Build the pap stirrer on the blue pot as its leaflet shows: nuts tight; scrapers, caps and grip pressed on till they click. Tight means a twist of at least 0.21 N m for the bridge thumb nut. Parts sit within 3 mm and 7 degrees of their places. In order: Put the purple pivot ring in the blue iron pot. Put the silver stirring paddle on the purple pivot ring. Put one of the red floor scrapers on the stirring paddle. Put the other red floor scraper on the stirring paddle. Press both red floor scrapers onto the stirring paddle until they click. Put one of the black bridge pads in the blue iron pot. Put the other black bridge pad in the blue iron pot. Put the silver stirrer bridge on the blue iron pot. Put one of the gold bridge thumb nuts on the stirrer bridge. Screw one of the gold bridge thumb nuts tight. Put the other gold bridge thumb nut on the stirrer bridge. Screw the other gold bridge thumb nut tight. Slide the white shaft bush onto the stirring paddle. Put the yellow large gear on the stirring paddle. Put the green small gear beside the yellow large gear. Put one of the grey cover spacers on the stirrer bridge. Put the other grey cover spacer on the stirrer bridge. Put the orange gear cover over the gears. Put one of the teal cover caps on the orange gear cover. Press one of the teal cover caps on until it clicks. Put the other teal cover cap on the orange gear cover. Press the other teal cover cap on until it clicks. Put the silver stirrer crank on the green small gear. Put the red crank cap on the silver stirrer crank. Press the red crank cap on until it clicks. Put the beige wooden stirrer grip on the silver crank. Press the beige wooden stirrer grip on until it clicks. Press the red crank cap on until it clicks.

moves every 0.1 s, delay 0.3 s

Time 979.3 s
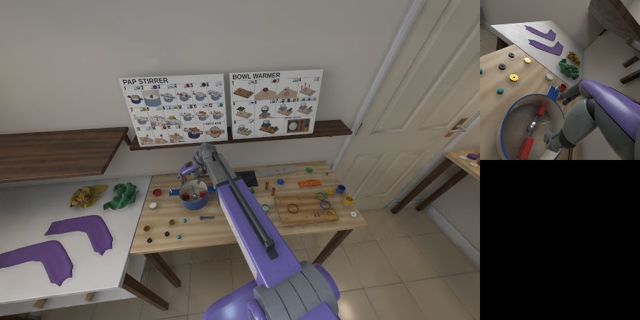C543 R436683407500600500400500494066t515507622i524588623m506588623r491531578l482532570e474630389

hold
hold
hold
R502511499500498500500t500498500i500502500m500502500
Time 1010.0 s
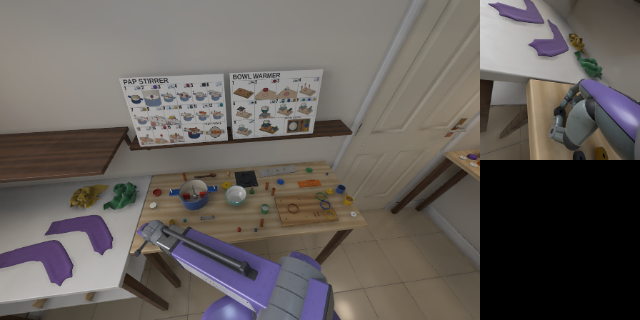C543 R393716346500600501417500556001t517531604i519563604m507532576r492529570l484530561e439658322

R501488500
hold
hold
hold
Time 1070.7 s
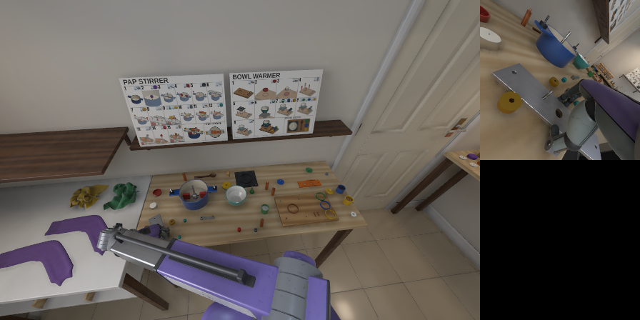C543 R404717348517598504580484558054t517515607i522585623m503584623r491531579l482532570e398664319

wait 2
R501500499
R501499499
R500497500
R500495500
R501492500
R502488500
R502483500
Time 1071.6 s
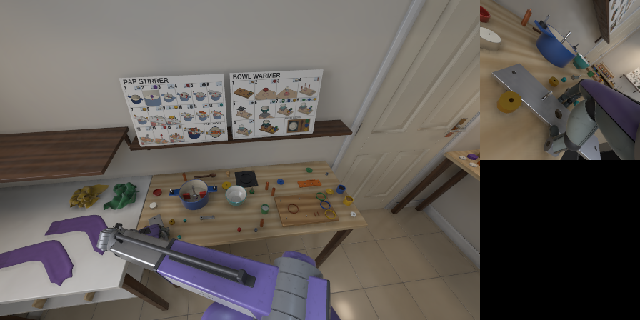C543 R404716348517599504580484558054t517514608i522584623m503582623r491531579l482532570e398663319

R501481500
R500482500
R501487500
R501492500
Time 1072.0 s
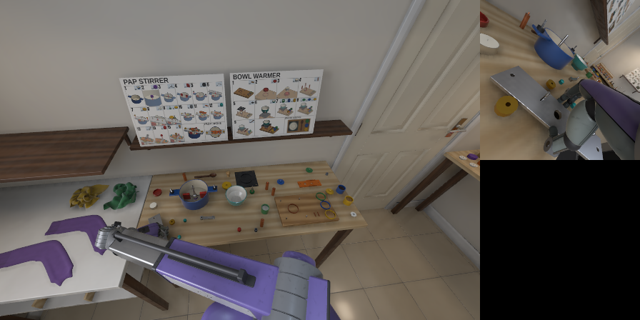C543 R404712348517598504580484558054t518513609i522583623m503581623r491531579l482532570e399660319

hold
hold
hold
R501487499
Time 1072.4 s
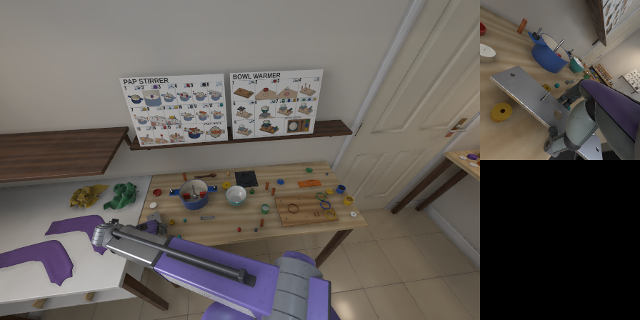C543 R404707348517598504580484558054t518513609i522583623m503581623r491531579l482532570e399655319

R501475500
R503467504500498500500
R507468509500495500500
R512476518500490500500
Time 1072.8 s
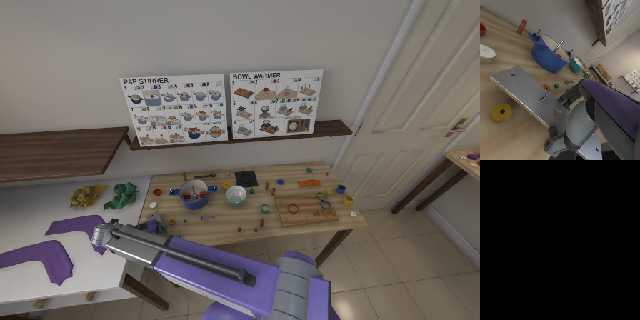C543 R404706348517598504580484558054t518513609i522583623m503581623r491531579l482532570e399654319

R517485526500485501500
R519489531500482501500
R520490532500481501500
R520491531500482501500
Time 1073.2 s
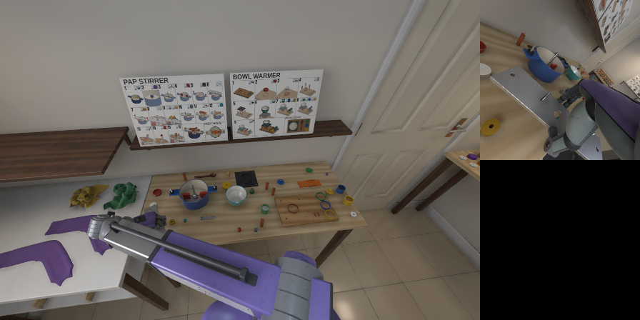C543 R406694352517598505575484564054t518513609i522583623m503581623r491531579l482532570e403644321

R520491532500482501500
R520490532500481501500
R520490532500481501500
R520490531499482501500
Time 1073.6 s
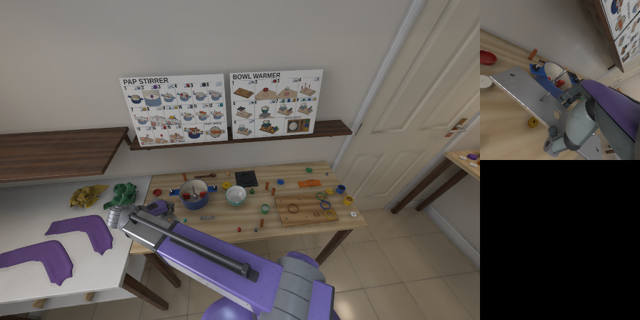C543 R414690365514599508556486582054t518513609i522583623m503581623r491531579l482532570e417640326

R520491531499482502500
R520491532500481502500
R520491532500481501500
R520491532500482501500
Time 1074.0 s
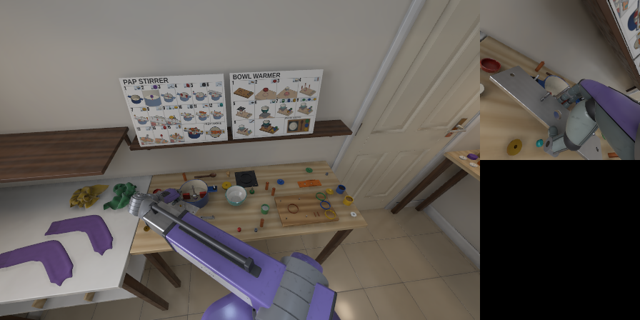C543 R422687379511599509533488594054t518513609i522583623m503581623r491531579l482532570e432636334

R520492533500482501500
R520493532500482501500
R518495529500483501500
R514502521500488501500
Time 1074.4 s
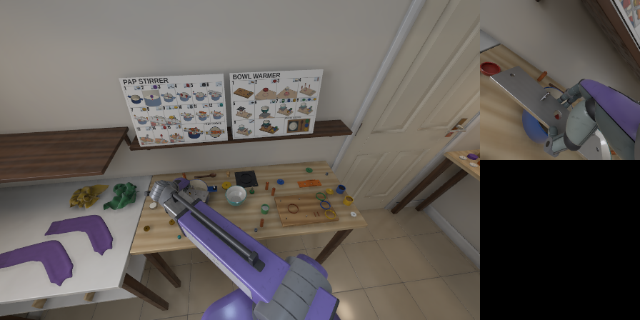C543 R429684392507599510507490599054t518513609i522583623m503581623r491531579l482532570e447633343

R509509513500493501500
R504508506
R502502501500499500500
hold
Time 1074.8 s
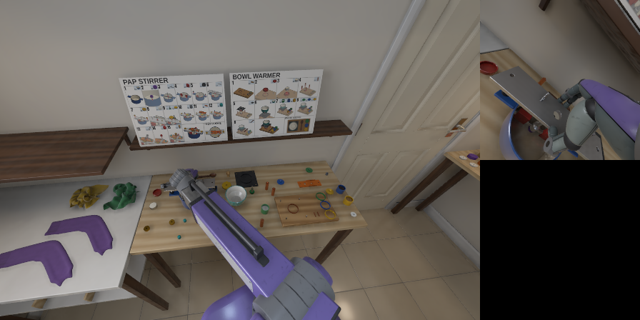C543 R436683404504599510484491598054t518513609i522583623m503581623r491531579l482532570e458632354

hold
R501500500502499502500
R501502499503499504500
R502504499503499504500
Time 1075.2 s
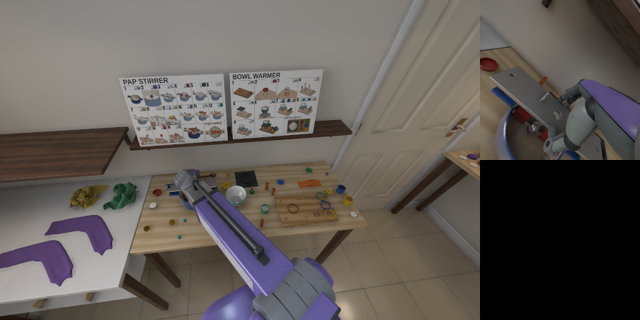C543 R437686406504599510481491598054t518513609i522583623m503581623r491531579l482532570e460634355

R502504500502500502500
hold
R501500499
hold
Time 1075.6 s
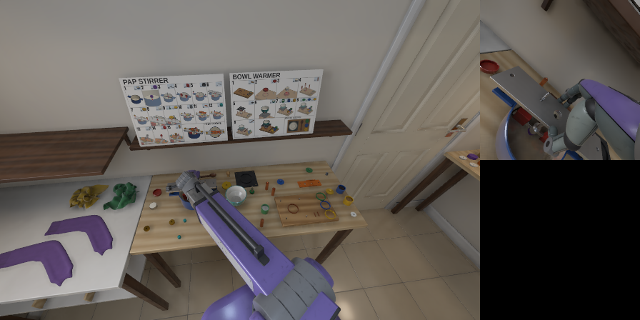C543 R437687406500599513480487597054t518513609i522583623m503581623r491531579l482532570e462636354

hold
R502498501500499501500
R502499501
hold
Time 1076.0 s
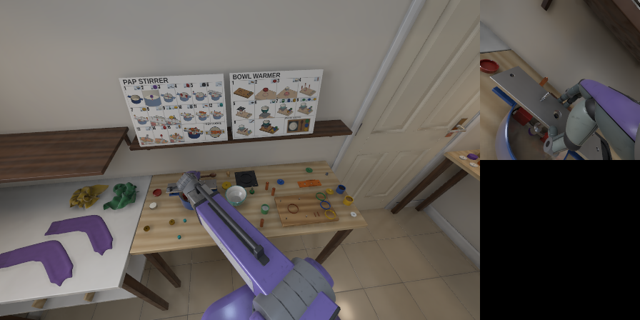C543 R437688406499599514481486597054t518513609i522583623m503581623r491531579l482532570e462638354

hold
R501499500
hold
R501499499
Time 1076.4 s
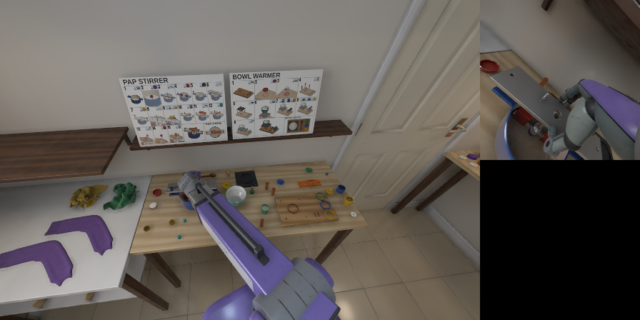C543 R437689406498599514480486597054t518513609i522583623m503581623r491531579l482532570e463638354

R502499499
R502500499
R502500500
R501500500
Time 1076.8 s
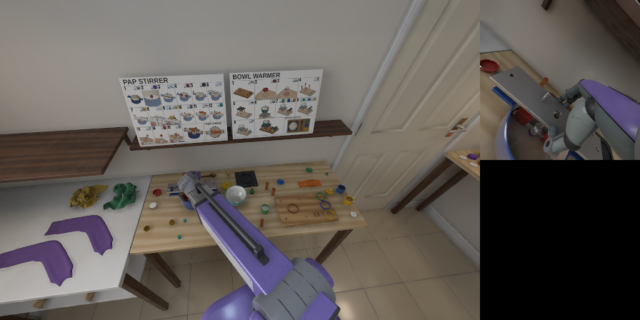C543 R437689406498599514480486597054t518513609i522583623m503581623r491531579l482532570e463638354

hold
R501500499
hold
R501500499
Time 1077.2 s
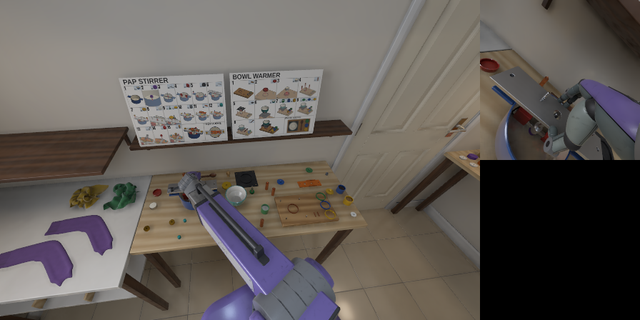C543 R437690406498599514480486597054t518513609i522583623m503581623r491531579l482532570e463639354

R501500500
hold
hold
hold
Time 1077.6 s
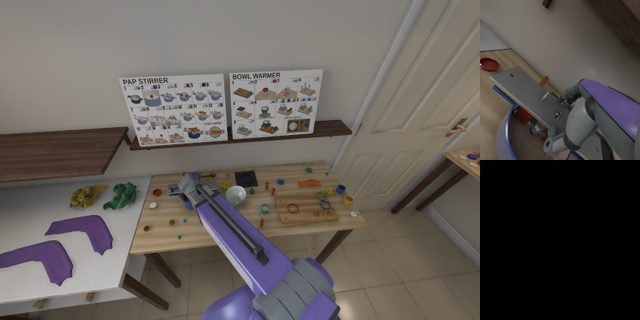C543 R437691406498599514480486597054t518513609i522583623m503581623r491531579l482532570e463639354

R501501499
R501505499499500501500
R501508499
R502507499
R502503499
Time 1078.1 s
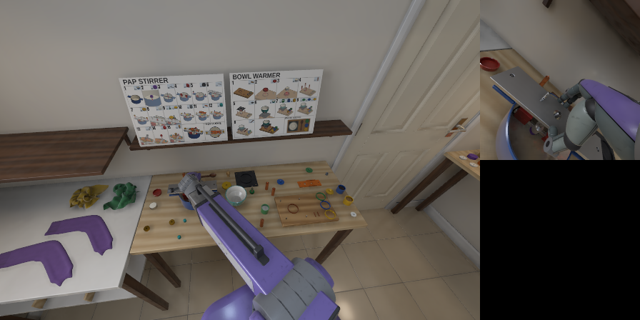C543 R437691406498599514480486597054t518513609i522583623m503581623r491531579l482532570e463640354

hold
R501498500
hold
R501499500
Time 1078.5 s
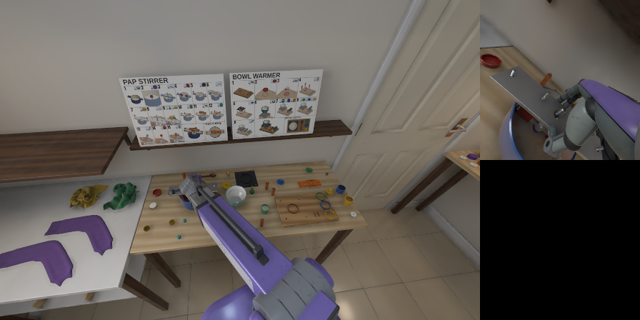C543 R437695406498599513480487597054t518513609i522583623m503581623r491531579l482532570e463643354

Rt499503500i500495500m501492498
Rt500497507i501505500m501500501
Rt499487511i502515497m501512501
Rt498480511i502520496m501520500
Rt497481506m503521499
hold
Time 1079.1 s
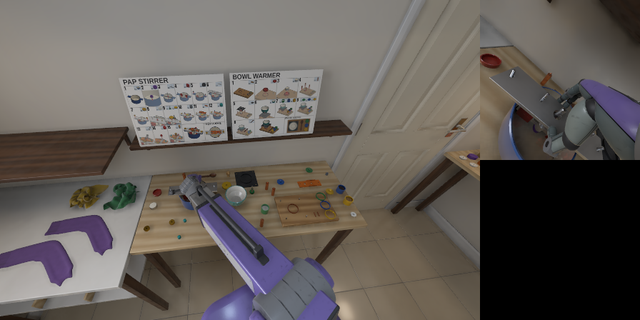C543 R437695406498599513480487597055t518513611i522583623m503581623r491531579l482532570e463643354

hold
Rt499498500
R501497499t500503500i500498500m500498500
R501487499t500507500i500495501m500494500
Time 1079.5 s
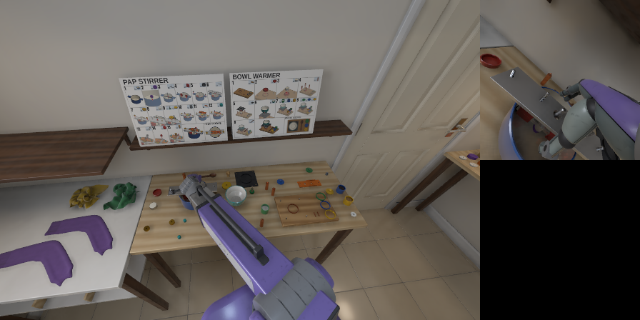C543 R437695406498599513480487597093t516492622i524603619m506603623r491531579l482532570e463643354

R499476497t500510500i500493502m500491500
R492471486499499500500t500511500i500492502m500489500
R484472472497498499500t500511500i500491502m500489500
R477482460496497499500t500512500i500490502m500489500
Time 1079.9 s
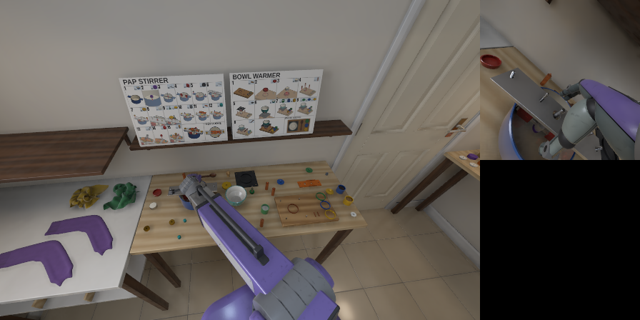C543 R437693406498599513480487597093t515494622i524601620m506602623r491531579l482532570e463641354

R474495455495497499500t500510500i500489501m500489500
R473509455495497499500t500508500i500489501m500489500
R474519458495497499500t500506500i500489500m500489500
R475526460496497500500t500505500i500495500m500495500
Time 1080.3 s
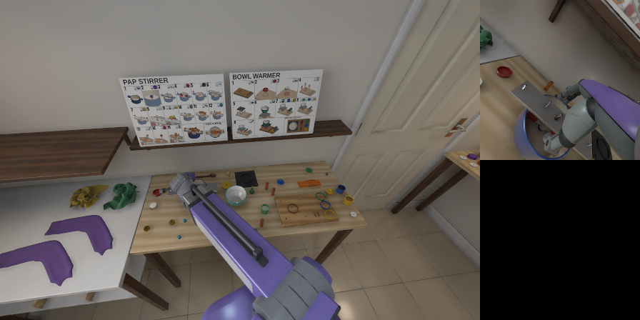C543 R431683396498600510478490597068t515507622i524590622m506589623r491531579l482532570e459632346

R477527464496498500500t500505500i500497500m500495500
R482522471496498499500t500505500i500496500
R488514480t500503499i500494499m500495499r500500498l501500499
R494507489t500496500i500498500m500499500r500500499l501500500
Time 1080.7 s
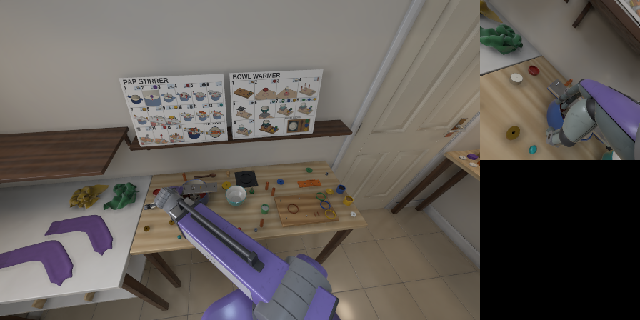C543 R420689377499600504474496596046t515516622i524577623m506576623r491531579l482532570e450636334

R499502496t500498500
Rt500499500
Rt501514497i499494499m500494498r500500498l500500499
R501501500t500502500i500499500m500501500r500501500l500501501
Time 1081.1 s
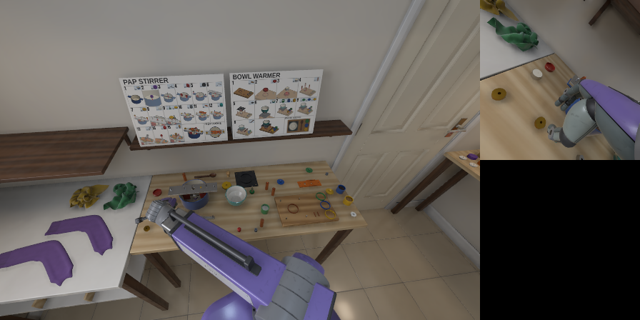C543 R414697368501600501472499596038t515520621i524572623m506572622r491531578l482532570e445641328

R500512500t500502500i500499500m500501500r499500500
R500524500t499496501i501503500m500504501r500500501
R500533500499499500500
R500535500t500499501i500501500
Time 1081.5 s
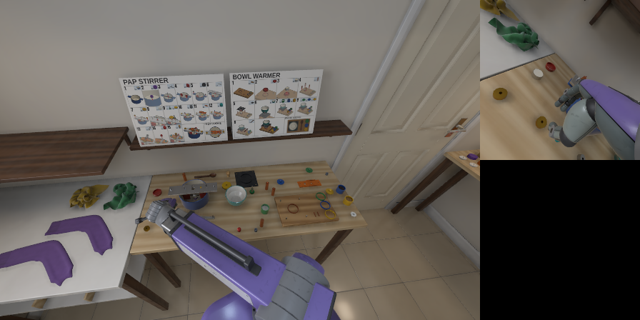C543 R414697368500600500472500596030t516525620i523571623m506570622r492531577l482532569e445641328

R500529500
R501519500
R501508500
hold
